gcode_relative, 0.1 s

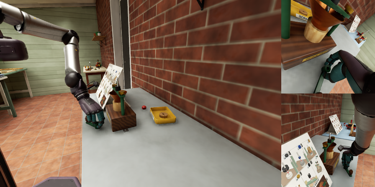R 325 -258 24, 0 0 -100, 19 -98 0, 21, tips 15 27 125, 24 63 126, 7 63 126, -10 40 66, -21 39 60. Base. Camera 98 -793 348, 67 68 -31, 71 -71 -2

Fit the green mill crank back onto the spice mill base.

G91 G1 X0.0 Y0.0 Z0.0 A0.0 B0.0 C0.0 S4.6
M100 (thumb) 1.0 6.9 -1.7
M100 (index) -0.5 -2.9 -0.6
M100 (middle) -0.1 -3.0 -0.9
M100 (ring) 0.0 0.5 -2.1
M100 (little) -0.1 0.0 -1.0
